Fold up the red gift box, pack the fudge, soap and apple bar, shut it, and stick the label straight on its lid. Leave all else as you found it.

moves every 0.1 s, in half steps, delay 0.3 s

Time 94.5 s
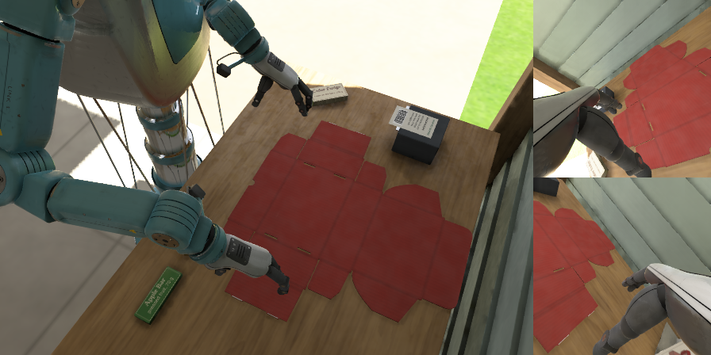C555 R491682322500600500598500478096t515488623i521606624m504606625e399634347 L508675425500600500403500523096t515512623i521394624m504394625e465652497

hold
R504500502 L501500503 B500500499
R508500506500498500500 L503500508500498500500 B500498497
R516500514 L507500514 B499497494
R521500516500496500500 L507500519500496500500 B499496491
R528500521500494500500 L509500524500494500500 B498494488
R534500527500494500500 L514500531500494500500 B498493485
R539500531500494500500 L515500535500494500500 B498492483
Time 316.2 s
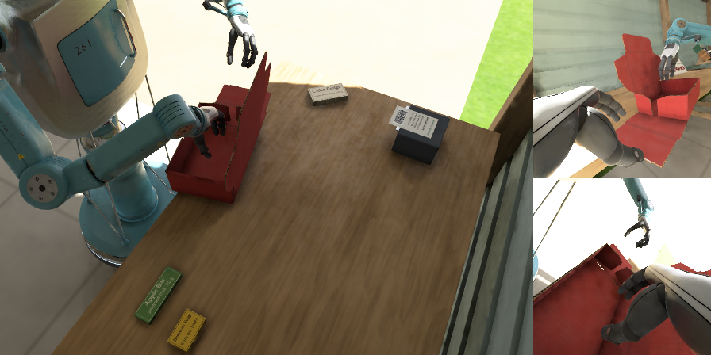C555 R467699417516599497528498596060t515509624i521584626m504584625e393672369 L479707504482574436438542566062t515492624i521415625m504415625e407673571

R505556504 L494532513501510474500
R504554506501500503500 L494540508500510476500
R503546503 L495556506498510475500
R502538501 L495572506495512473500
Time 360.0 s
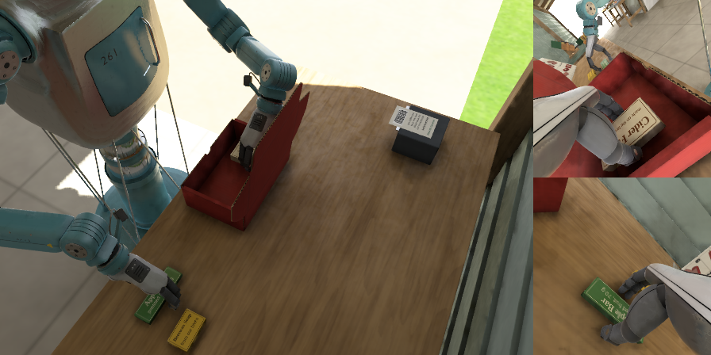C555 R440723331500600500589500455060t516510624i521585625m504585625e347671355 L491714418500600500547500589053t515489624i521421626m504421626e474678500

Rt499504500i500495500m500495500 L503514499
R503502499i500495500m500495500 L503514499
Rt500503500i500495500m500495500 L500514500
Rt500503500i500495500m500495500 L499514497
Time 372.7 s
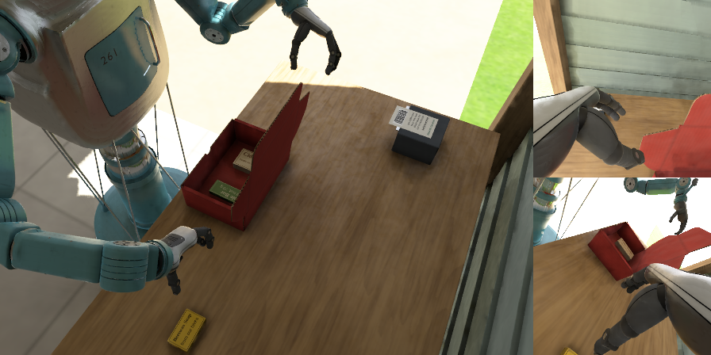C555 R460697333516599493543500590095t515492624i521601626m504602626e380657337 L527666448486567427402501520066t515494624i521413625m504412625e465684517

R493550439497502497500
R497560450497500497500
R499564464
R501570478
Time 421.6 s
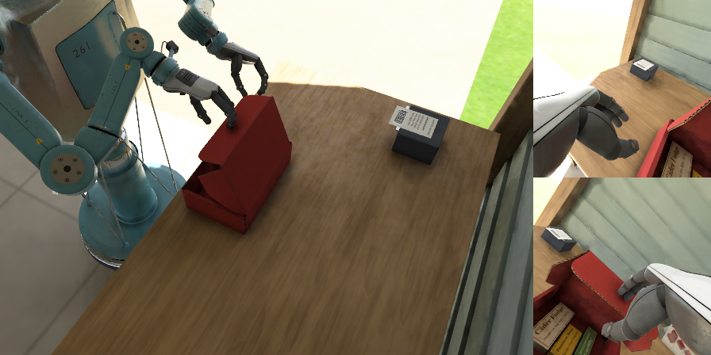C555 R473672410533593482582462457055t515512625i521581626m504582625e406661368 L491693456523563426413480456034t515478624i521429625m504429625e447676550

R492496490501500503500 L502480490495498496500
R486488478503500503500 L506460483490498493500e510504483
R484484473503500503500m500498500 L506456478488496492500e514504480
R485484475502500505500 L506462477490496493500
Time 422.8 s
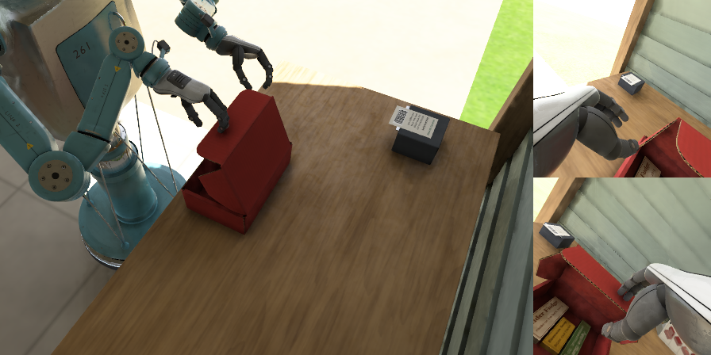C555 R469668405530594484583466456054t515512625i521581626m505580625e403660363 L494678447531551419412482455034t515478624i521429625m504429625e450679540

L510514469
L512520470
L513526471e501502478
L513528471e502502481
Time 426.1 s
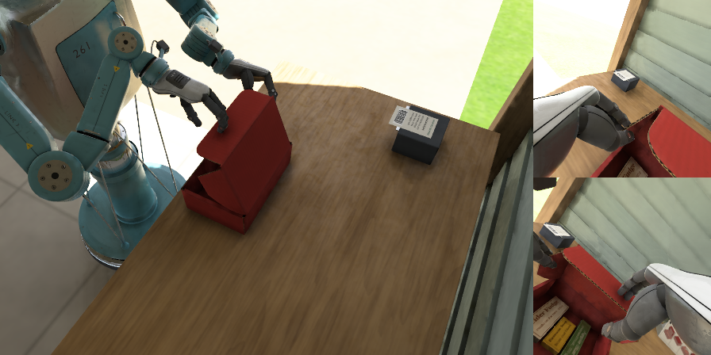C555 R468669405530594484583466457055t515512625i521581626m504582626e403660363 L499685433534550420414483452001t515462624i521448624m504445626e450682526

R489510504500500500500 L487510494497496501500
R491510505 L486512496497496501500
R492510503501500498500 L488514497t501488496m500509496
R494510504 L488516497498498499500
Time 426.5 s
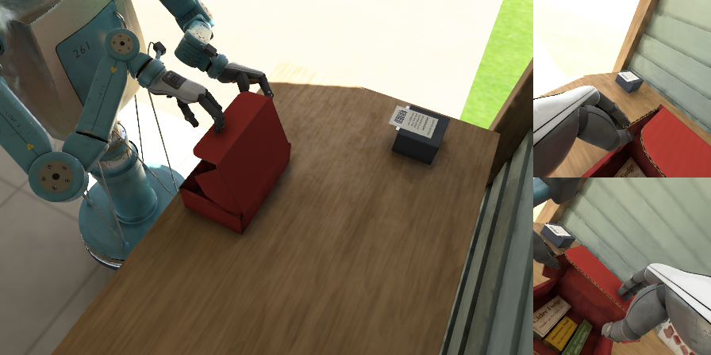C555 R466670406531593483583464457054t515512625i521581626m504582625e402661364 L497686432540548422417483447000t516462624i521447624m505445626e447685523

R494510504498500499500e499500497 L488518497498498499500
R491510505m499498499 L486520498
R492508503 L487520499
L490518498501500503500t497488496i499507498
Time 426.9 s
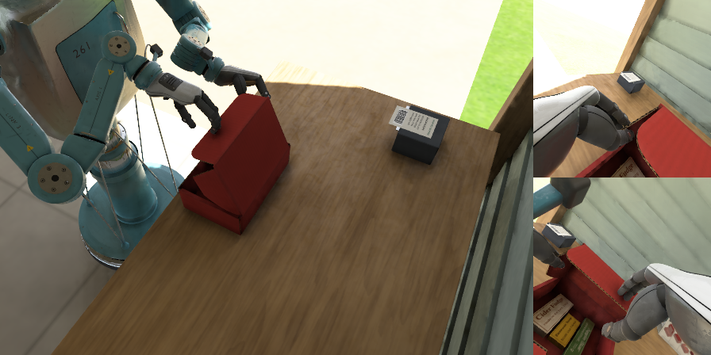C555 R464672407532593483582463457054t515512625i521581626m504581625e401663364 L496686432544545422419483444000t517462624i521447624m504445626e445686522

L495516497
Rm500500501 L495514497
Rm501501501
R501492498t500505500i500495500m501496501 L496510498
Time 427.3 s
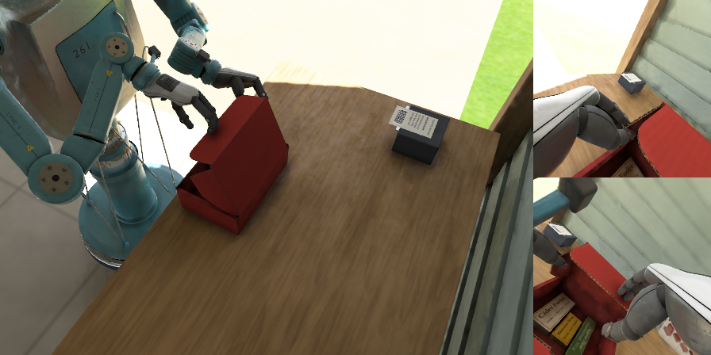C555 R463673408533593482582462457054t515512625i521582626m503580625e400663364 L495687432546544423419484443000t518462624i521447624m504445626e444687522

R502472501i500495500e501528531 L498504499t496488495i500507497m500510495
R503454503i500495500m500495500e482592602 L500498500
R499458493502506501500t500504500i500494500m500495500e472604632 L500496500
R494466480501510503500t500505500e481566612
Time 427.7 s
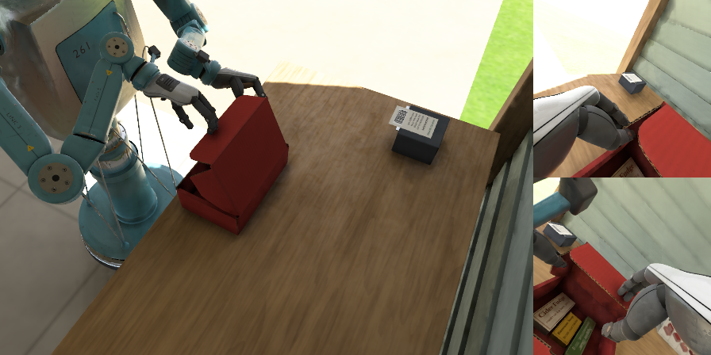C555 R463673408533593482582463457052t515513625i521581626m504579625e401663364 L495688432546544423420484443000t517462624i521447625m504445626e443687522

R493470468504510502500t500504499i500497499m500499499e490534575
R490476454508510502500t501509498i500494499m500497499e492520547 Li499504498
R488484446511510501500t500504499i500497499m500498499e491516529
R487490443513512500500t500499501i500501501m500500501e489512519
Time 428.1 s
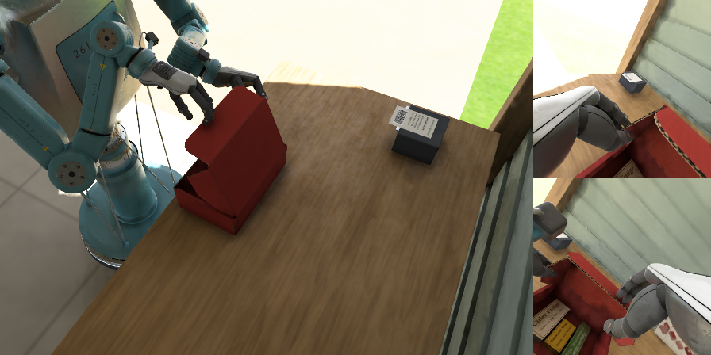C555 R462664407531594483581465454040t515519625i521574626m504573625e397679386 L495687432545546423419483443000t515462624i521449624m503446625e444686521

R484494440516516499500i500503501e489510515
R483498437521518497500t500497501e490508513
R482500439525522494500e492508512
R483502441526524492500e493506510
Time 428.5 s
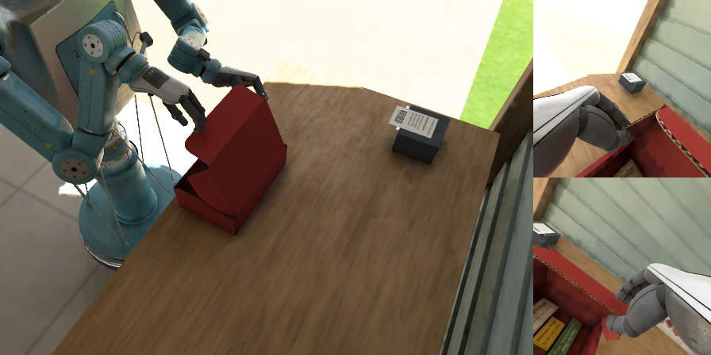C555 R460660396529595489578470445032t515524624i521570625m504571625e395683393 L495687432545546423419483443000t515462624i520449624m503446625e444686521

R483504446526524492500e493504506
R484506453526522492500e493504501
R485508460527520490500e488506497
R488510468527520490500e484506491
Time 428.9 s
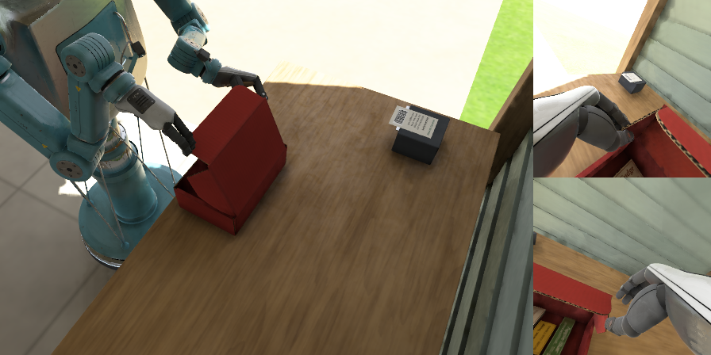C555 R456660383532595502567479429036t515521625i521572626m504572626e393684396 L495687432545545423419483443000t515462624i520449624m503446625e444686521

R490516473527520488500e476510485
R491522476529518489500e464514483
R489528480530518487500e457516489
R490528482528520487500e454518499
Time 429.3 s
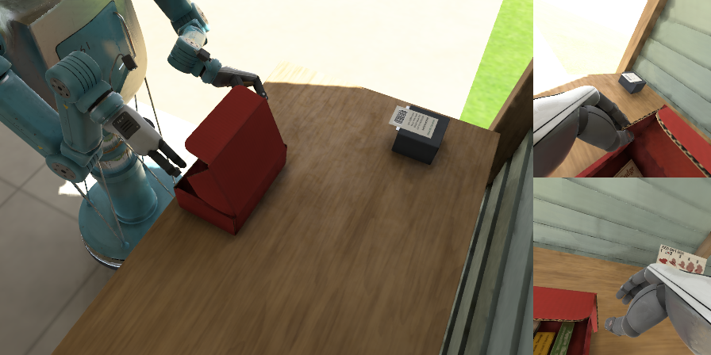C555 R453661375540590515554490416036t515521625i521572626m504572626e391685396 L495687432545545423419483443000t515462624i520449624m503446625e444686521

R491530485525520485500e453518507
R493530486523520484500e448518513 Lt499487496i500504499m501510495
R493530492518522484500e446518517
R496528498514524484500e444516521
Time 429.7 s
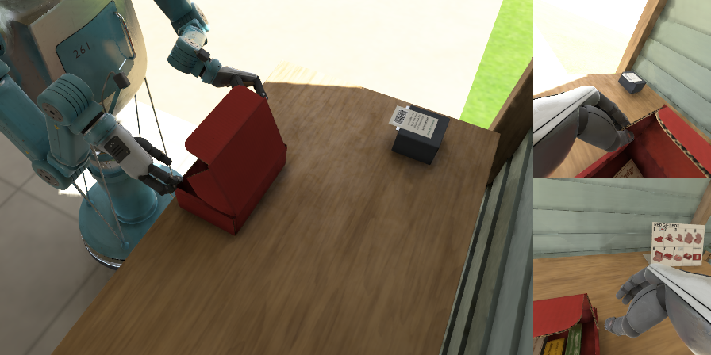C555 R452667371551581528541506409036t515521625i521572626m504572626e383689393 L495687432545545423419483443000t515462624i520449624m503446625e444686521

R502524505511526481500e446514526
R505522513509526480500e446512532
R509522519508524477500e449508538
R514520526506524477500e453506544
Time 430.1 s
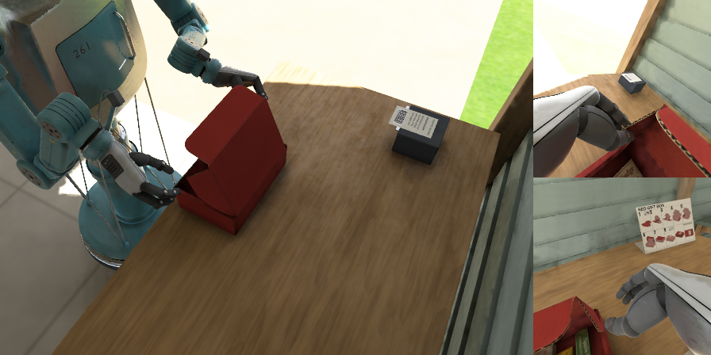C555 R451672369565570529527515405036t515521625i521572626m504572626e371692397 L495687432545545423419483443000t515462624i521449624m503446625e444686521

R511514523504520482500e467504533 Lm502511494
R504506511
R501502503501502498500
R500500500
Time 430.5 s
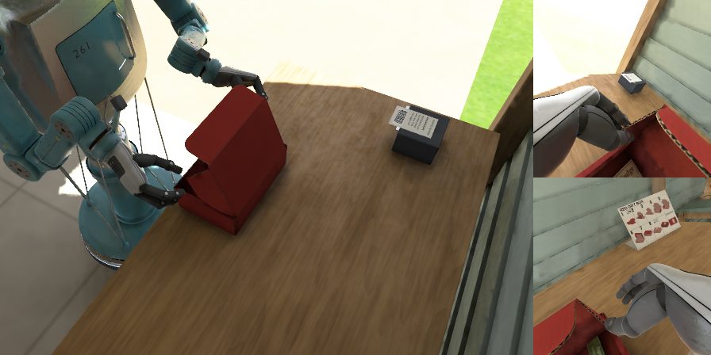C555 R454676373580556520511518402036t515521625i521572626m504572626e360694405 L495687432545545423419483443000t515462624i521449624m503446625e444686521

Lt499488496
Lt499494498i500502499m500505497
Lt500501500i500499500m499500500
Lm500499500
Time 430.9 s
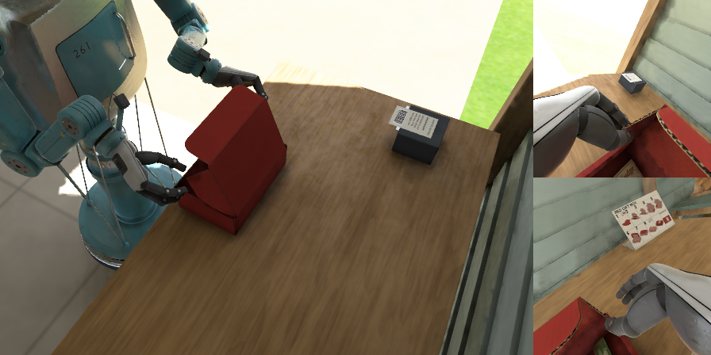C555 R455677374583553517508519402036t515521625i521572626m504572626e358694407 L495687432545545423419483443000t515462624i521449624m504446625e444686521

Lt500502500i500498500m500498500
Lt500502500i500498500m501497500
Lt500503500i500496500m500496500
Lt500506500i500490500m500491500
Li500488500m500493500
Li500492501m500494500
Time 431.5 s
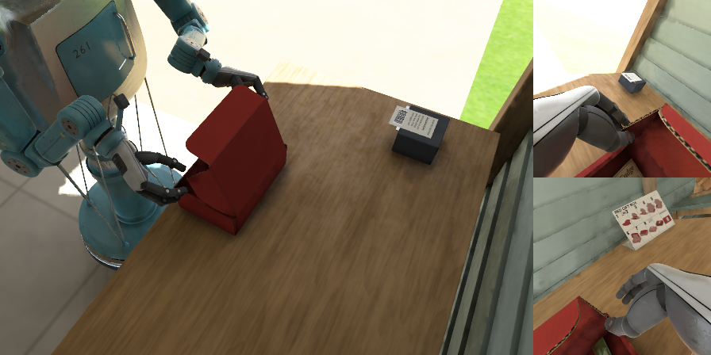C555 R455677374583553517508519402036t515521625i521572626m504572626e358694407 L495687432544545423419483444005t515465624i521446625m504444625e444686522

Li500497501
hold
Li500501500
Lm500501500
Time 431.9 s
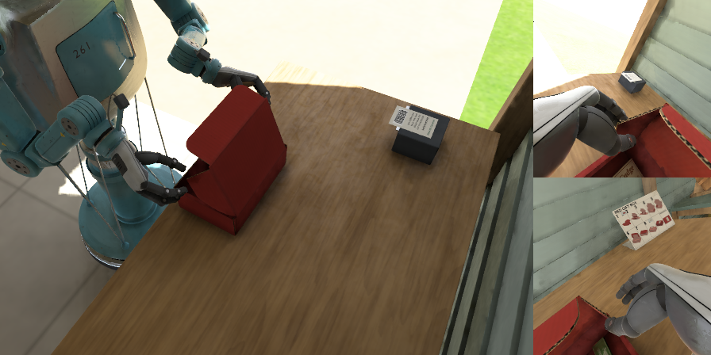C555 R455677374583553517508519402036t515521625i521572626m504572626e358694407 L495687432544545423419483444020t515470624i521435625m504435625e444686522

hold
Lm500502500
R506504501e498500490 L503498499499504502500
R518512504e497500477 L503496497503508503500m500502500
R524516505e500498467 L505494498505512503500
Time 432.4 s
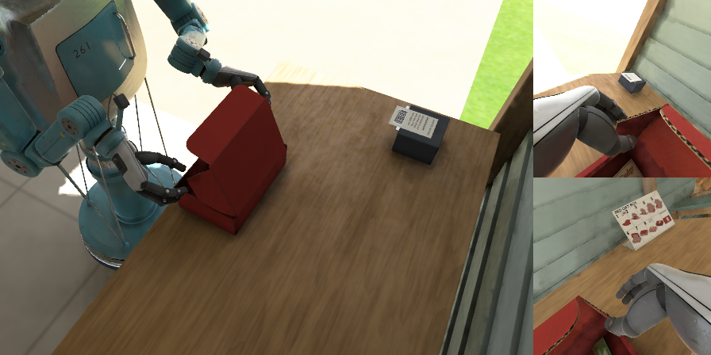C555 R455677374583553517508519402036t515521625i521572626m504572626e358694407 L495687432544545423419483444021t515471624i521435625m504434625e444686522

R525516503e501498463 L509494500505512503500
R525516503e503496464 L510494498505512504500
R524516505e505496465 L508494497505512504500
R524518505e507496466 L507494499503512503500
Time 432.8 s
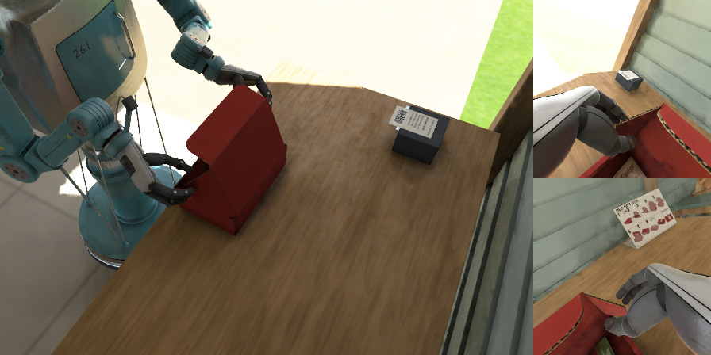C555 R458680375583553517508518402036t515521625i521572626m504572626e359694402 L496686432538548421416483449020t515471624i521435625m504436625e446685523

R524516505e509494467 L506494501503512503500
R518510504e507494475 L504494500504508502500
L502498501502504501500m500499500
hold
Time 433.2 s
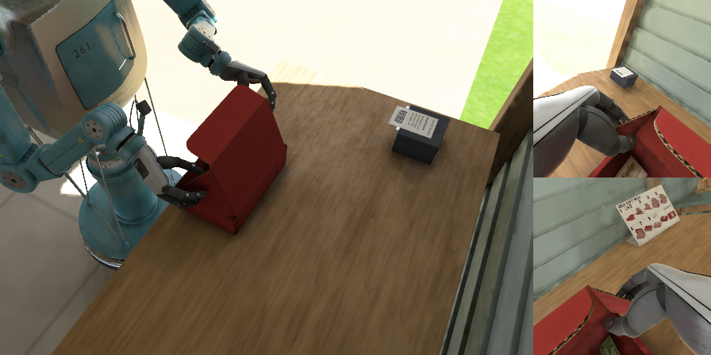C555 R464683376583553517508519402036t515521625i521572626m504572626e360693395 L497685431530551419412481456020t515471624i521435625m504436625e450683525

hold
hold
Rt500502500i500498500 Lm500501500
R500502500t500507500i500494500 Lt500496500i500505500m500505500
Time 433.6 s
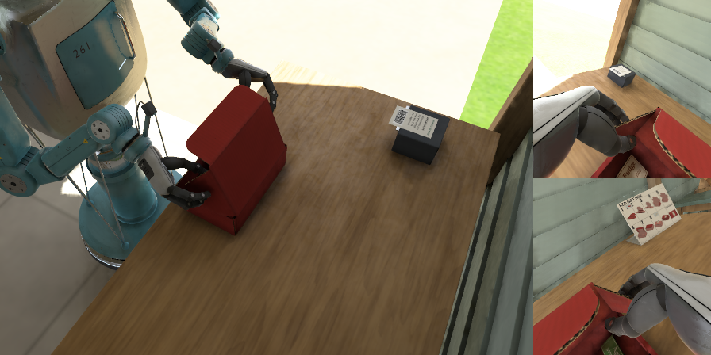C555 R466684376583553517508518402037t515521625i521572626m504573626e361692391 L497685431527552419411481458021t515471624i521435625m504435626e451682526

R498502499
Rt500506500i500494500 L499500497t500496500i500505500m500500499
R496500500t500506500i500493500 L499500497500502500500t500496500i500506500
Ri500498500 Lt500496500i500505500
R497500501500502500500t500505499 L500500500t500496500i500501499
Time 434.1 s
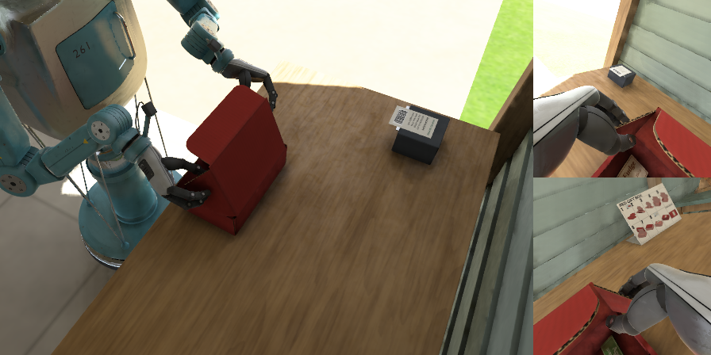C555 R465684376583553517508519402029t515526625i521568626m504573626e361692391 L497685431527552419411481458015t515468624i521439626m504438626e451682526

R497500501t500505500 Lt500496500i500499499
Rt500505500 Lt500496500
R498500499 Lt500496500m500499500
Rt500505500 Lt500496500
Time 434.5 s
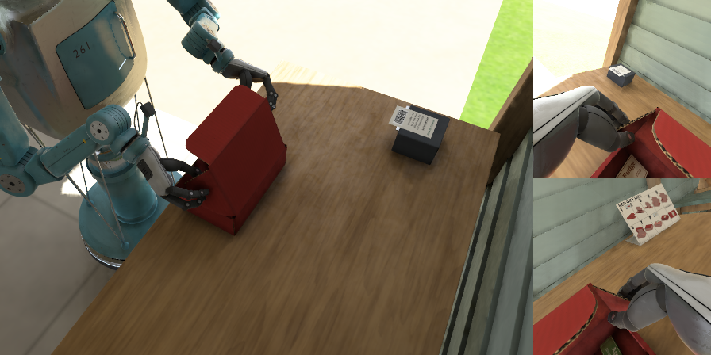C555 R465684376583553516507518402022t516532625i521566626m504573626e360693392 L497685431527552419411481459010t515464624i521442626m504436625e451682526

Rt499505500 Lt500499500
Rt499505500 Lt500498499i500502499m500501500
Rt500505500 Lt501494497i500505498m500503499
Rt500503498i500495498m500498499 Lt501490496i500508498m500504499
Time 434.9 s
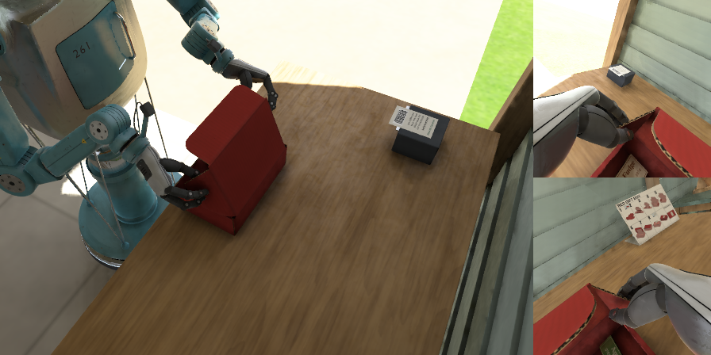C555 R464684376583553516507519402018t516537625i521566626m504573626e360693392 L497685431526552419411481459006t515459624i521441625m504435625e451682526

Rt501506497i500492498m500496499 L498500499
R503498503503504499500t501509495i500489497m500495498e506500501 L498498495499496502500i499507498
R507496510505508498500m500496499e514500502 L496496489498492504500
R508496510505510498500e518500504 L494498489497492503500t501492497i499507497
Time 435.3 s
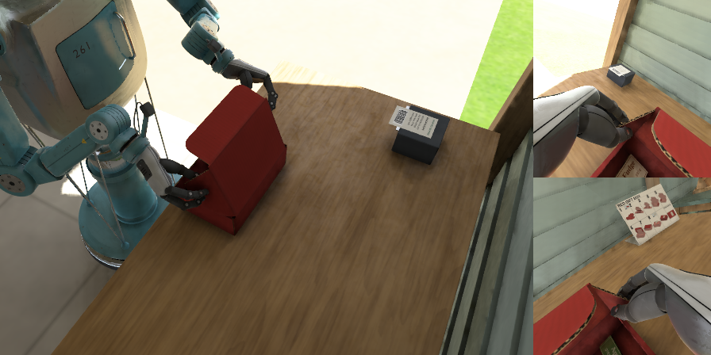C555 R464684376583553516507519402011t515543625i521565626m504572625e360693392 L497685431526552419411481459002t516456623i521442625m504437624e451682526

R508498512503510497500e518500504 L492500488497492503500
R509498513503510497500e516500503 L491500487497490503500i500508497
R509498515503510499500t501505498e518500504 L490500482497490503500
R508498517503508499500e517498506 L490500482497490503500
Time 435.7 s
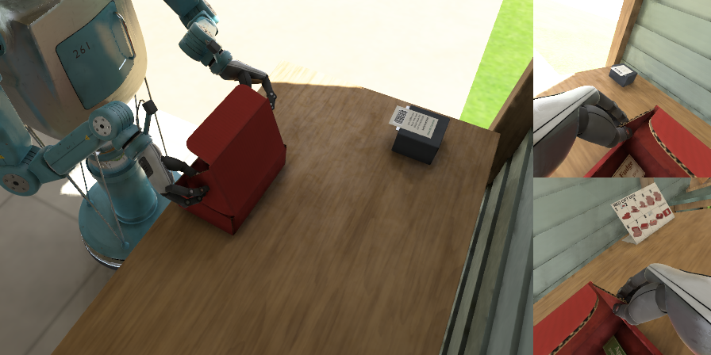C555 R465684377584552513502521402003t516546622i521561625m504567624e362693392 L497684430529552420413479455002t515456623i521442625m504438624e451683523

R508500517503508499500e515498505 L490500484497492501500
R507500514503504499500e512500503 L491500487497496501500
Rt500504498e506500501
hold
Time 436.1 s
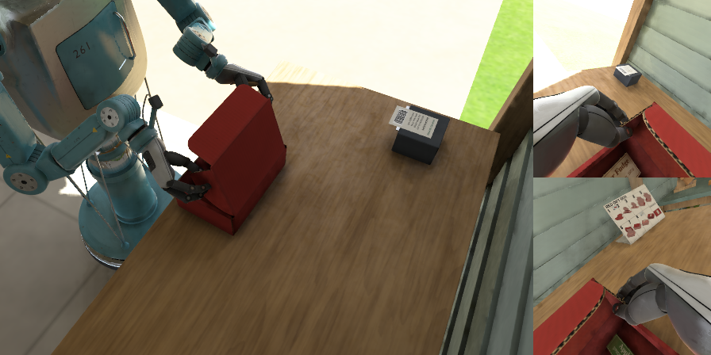C555 R467684379586551507494523403004t516546622i521563625m504567624e365693393 L496684428536551422418477448002t516456623i521440625m504438624e449684517

hold
hold
R508500510e504498495 L494502489
R512502517e509496491 L493502486
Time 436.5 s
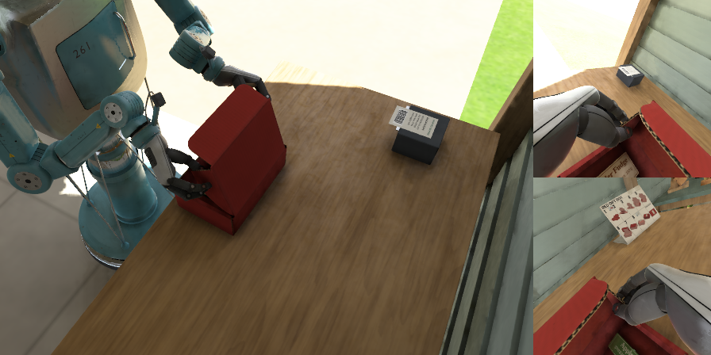C555 R467684379586551504491524403004t517546622i522564625m504567624e367693394 L495684427538551423420477445002t516456623i521440625m504438624e448685515

R511502518e510496487 L491502487t499493498
R512502517t499503499e509496486 L490502489
R509504515e505496485 L489504491
R507504514e500496485 L489506491
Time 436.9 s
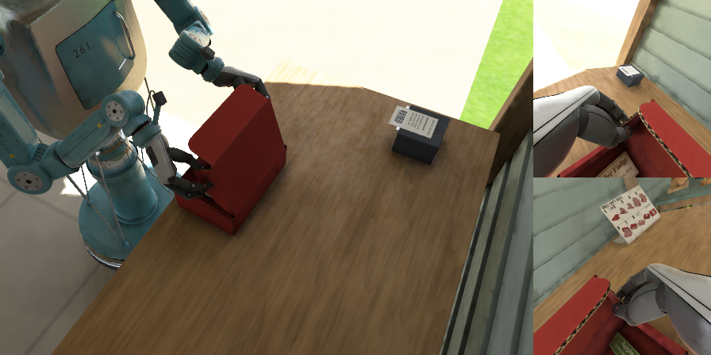C555 R468684380586551504490524403006t517546622i522566626m504567624e368692393 L495684426538551423420477445003t516456623i521439625m504437624e447685514

R504506515501494498500e497498492 L488506492
R504508515e493500497 L488508492498506499500
R501510516502494496500 L487510494496506498500
R501514516502494496500 L487514494
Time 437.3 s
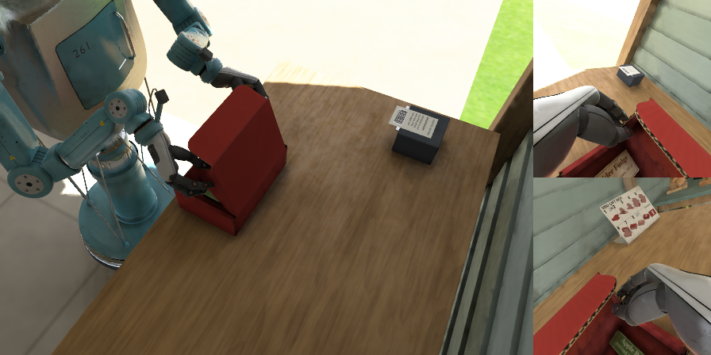C555 R468684382586551503490523403008t517545622i522569626m504567624e369691390 L494685426539550423420477444005t516456623i521437626m504436625e447685514

R500516515500494496500 L486516496496506500500e498502514
R498518514 L486516496496506498500
R494518513501494498500 L486518498
R494518513501494498500 L486518498497506501500
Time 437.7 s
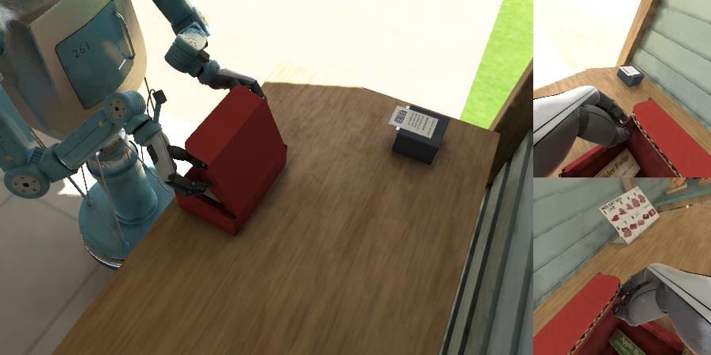C555 R467685383587549503490523403009t516545622i522570626m504567624e366692390 L492686427540549423420478445005t515457623i522437626m504436625e445686516

R497514512501494498500 Lt502494497i498514496m500503499
Rt501503499i498484496
hold
hold
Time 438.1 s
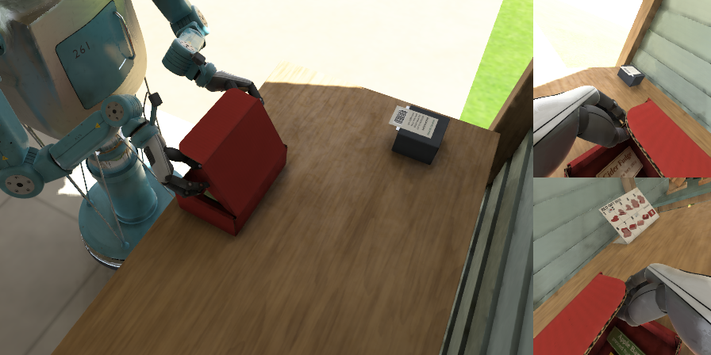C555 R465688384588547502491521403008t515545622i523569626m504567624e362692390 L490688428541547422419479445005t514456623i522437626m504436625e444687519

hold
L497504492499504502500t503493498
R504506506 L494506493
R500512509501496498500 L492512494
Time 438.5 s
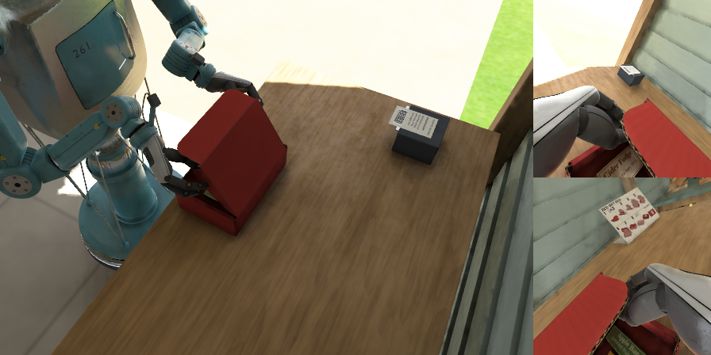C555 R464688384589546502492521403009t516544622i522569626m504567624e361692390 L490689428541546421419479446005t514457623i521437626m504437624e444687519

R498518510 L489518495497506501500
R498520510501496498500 L488520497496506498500
R496520509501496498500 L488520497
R497520507501496498500 L490520498497504501500
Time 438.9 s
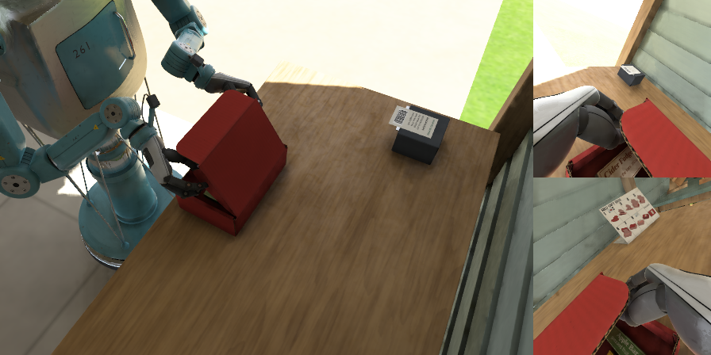C555 R464689384589545502492521403009t516544622i522569626m504567624e360692390 L490690428541546421419479446005t515458623i521437626m504438624e443687519

R498518508499496497500 L492520498497504501500
R498518508 L494518499498504499500
R499516506501496498500 L496516500
R498514504501496498500e489498491 L497516503
